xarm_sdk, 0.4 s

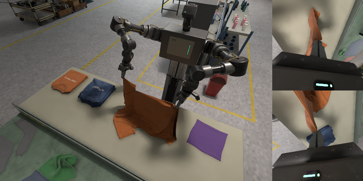R 520 -354 1198, 25 -12 -96, 94 -19 27, 3. L 608 166 1193, 27 -14 -95, 94 -17 29, 2. Base. Camera 1319 191 2016, -62 -32 -72, -47 88 2
right.set_servo_cartesian([520.1, -354.0, 1198.2, 164.3, 3.7, 77.4])
right.set_gripper_position(20)
left.set_servo_cartesian([608.3, 166.1, 1192.6, 163.3, 4.8, 78.5])
left.set_gripper_position(18)
base.move(0.0, 0.0, 0.0)

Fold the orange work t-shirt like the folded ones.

right.set_servo_cartesian([474.0, -353.6, 1159.7, 165.8, 4.9, 78.1])
right.set_gripper_position(33)
left.set_servo_cartesian([576.3, 165.8, 1163.2, 164.0, 4.9, 78.3])
left.set_gripper_position(12)
